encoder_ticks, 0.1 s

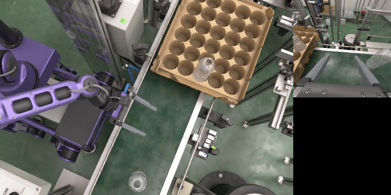R joints -115 -38 -93 134 -118 43 -77, 541 40 190, 79 0 -61, 0 -100 -1, 80. Torso joints 54. Camera 578 -57 1048, -8 19 -98, 92 40 0
740,1614,991,3568,706,2538,1173,80,54

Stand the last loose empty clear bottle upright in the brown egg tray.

821,1623,1002,3591,693,2544,1195,80,54
